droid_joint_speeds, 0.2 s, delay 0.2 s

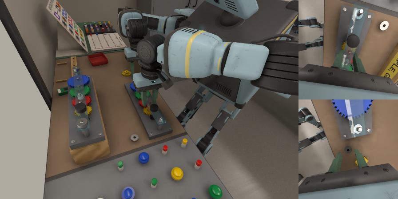R joints 125 63 -83 134 98 -96 -1, 377 -254 48, 0 0 -100, 96 -30 0, 40. L joints 143 6 -104 89 -68 79 151, 482 -33 64, 0 0 -100, 96 -30 0, 29. Torso joints 335. Base. Camera 771 291 458, -50 -56 -66, -77 63 5

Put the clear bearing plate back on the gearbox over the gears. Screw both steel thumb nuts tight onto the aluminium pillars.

[0.00, 0.00, 0.00, 0.00, 0.00, 0.00, 0.00, 0.63, -0.01, 0.01, 0.00, 0.01, 0.00, -0.01, 0.00, 0.60, 0.000, 0.000, 0.000, 0.00]
